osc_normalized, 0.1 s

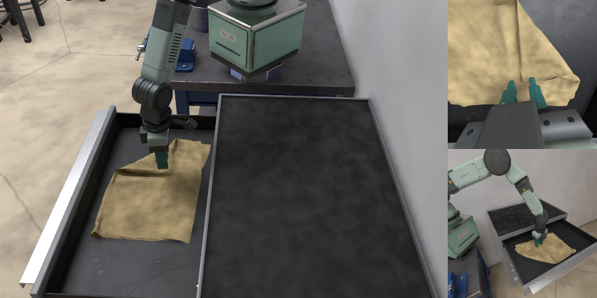R 180 -536 64, 0 0 -100, -80 60 0, 27. Camera 885 -938 850, -55 48 -68, 67 75 0

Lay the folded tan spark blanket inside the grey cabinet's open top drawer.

[-0.001, 0.000, 0.005, 0.000, 0.001, -0.025, 0.42]
